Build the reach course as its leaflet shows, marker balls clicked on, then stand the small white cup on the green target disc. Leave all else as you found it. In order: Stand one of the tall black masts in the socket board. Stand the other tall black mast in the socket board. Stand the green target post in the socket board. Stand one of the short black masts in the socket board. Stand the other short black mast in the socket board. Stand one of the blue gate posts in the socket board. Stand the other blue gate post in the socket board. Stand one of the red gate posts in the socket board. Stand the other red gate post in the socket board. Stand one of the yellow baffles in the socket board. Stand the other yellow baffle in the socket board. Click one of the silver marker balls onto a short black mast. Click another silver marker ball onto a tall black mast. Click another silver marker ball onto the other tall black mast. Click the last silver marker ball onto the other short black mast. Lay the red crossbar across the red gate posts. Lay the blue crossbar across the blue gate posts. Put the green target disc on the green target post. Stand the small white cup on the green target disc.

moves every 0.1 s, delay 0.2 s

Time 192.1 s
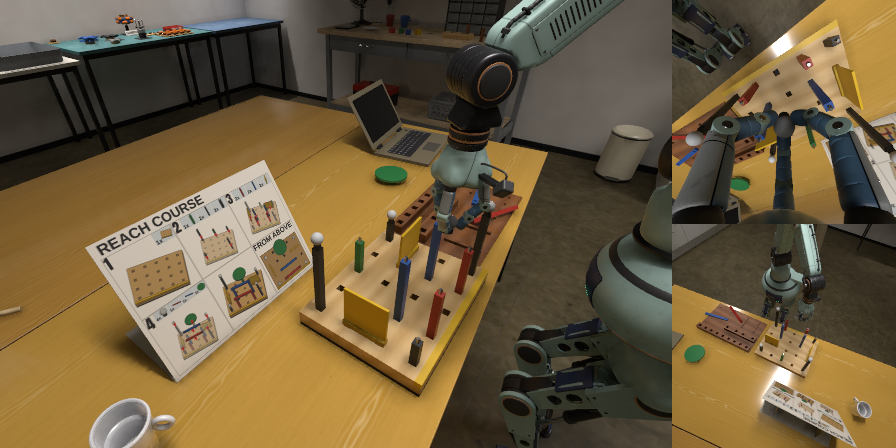C535 R549592382502600500401502511018t500484646i514509646m485508646e620484398

R477541455
R483550468
R490551481
R495542491
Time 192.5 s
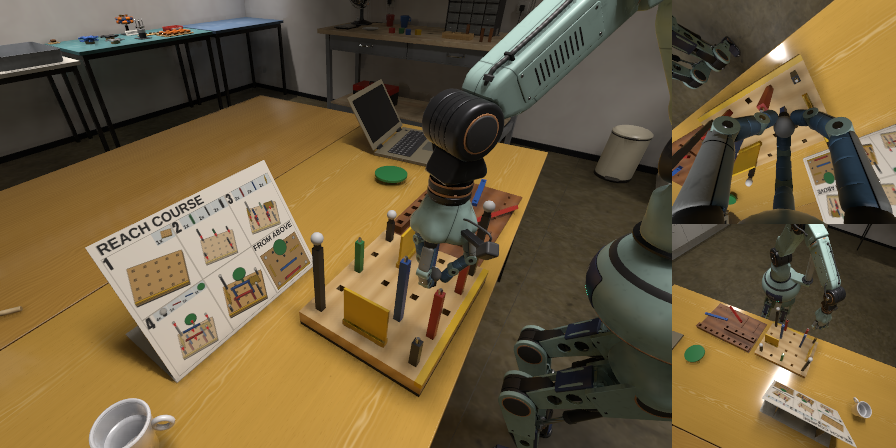C535 R538604358502600499401502512018t500484646i514509646m485508646e605494387

R498530497
R500516500
hold
R500500500
